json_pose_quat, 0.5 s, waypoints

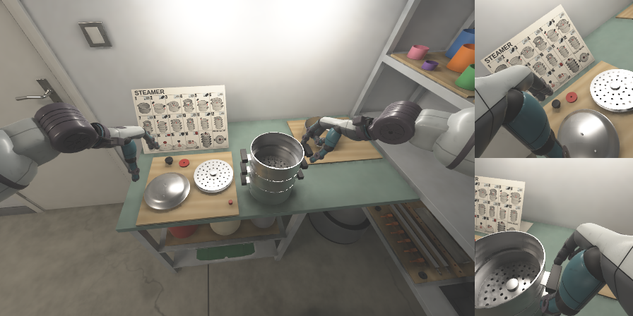R 624 -328 215, 0 47 -88, 100 -1 0, 41, tips 21 16 153, 22 100 154, 9 54 93. L 660 237 206, -3 -9 -100, -97 26 0, 119, tips 21 14 152, 30 -130 154, 6 -130 154. Base. Head -8 47. Camera 184 -11 683, 68 -9 -73, -14 -99 0
{"right": {"position": [0.624, -0.328, 0.215], "rotation": [0.173, -0.689, -0.682, -0.173], "gripper": 0.041, "thumb": [0.021, 0.016, 0.153], "index": [0.022, 0.100, 0.154], "middle": [0.009, 0.054, 0.093]}, "left": {"position": [0.660, 0.237, 0.206], "rotation": [0.037, 0.608, -0.793, 0.026], "gripper": 0.119, "thumb": [0.021, 0.014, 0.152], "index": [0.030, -0.130, 0.154], "middle": [0.006, -0.130, 0.154]}, "base": [0.000, 0.000, 0.000], "head": [-0.139, 0.821]}

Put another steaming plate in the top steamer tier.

{"right": {"thumb": [0.021, 0.016, 0.154], "index": [0.021, 0.100, 0.154]}, "left": {"position": [0.662, 0.233, 0.211], "rotation": [0.021, 0.605, -0.796, 0.011]}}
